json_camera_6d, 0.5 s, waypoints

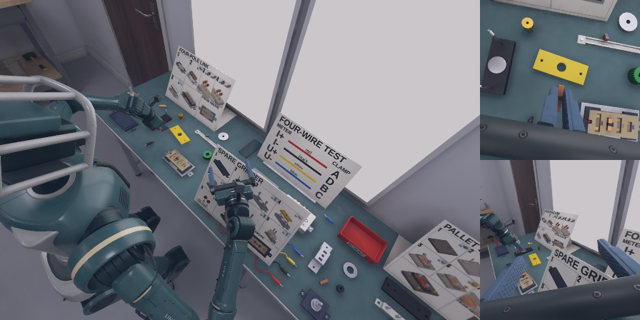R -35 25 747, -18 -77 61, 98 -20 3, 110. L -366 -164 1104, 26 26 93, 69 62 -36, 9. Base. Camera 953, 9 -58 -81
{"right": {"position": [-0.035, 0.025, 0.747], "rotation": [-0.100, -0.604, -0.790, 0.978, -0.205, 0.032], "gripper": 0.110}, "left": {"position": [-0.366, -0.164, 1.104], "rotation": [0.675, -0.738, 0.019, 0.692, 0.624, -0.362], "gripper": 0.009}, "base": [0.000, 0.000, 0.000]}

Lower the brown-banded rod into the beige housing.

{"right": {"position": [-0.035, 0.025, 0.747], "rotation": [-0.100, -0.604, -0.790, 0.978, -0.205, 0.033], "gripper": 0.110}, "left": {"position": [-0.326, -0.066, 1.080], "rotation": [0.638, -0.769, 0.037, 0.728, 0.587, -0.355], "gripper": 0.000}, "base": [0.000, 0.000, 0.000]}
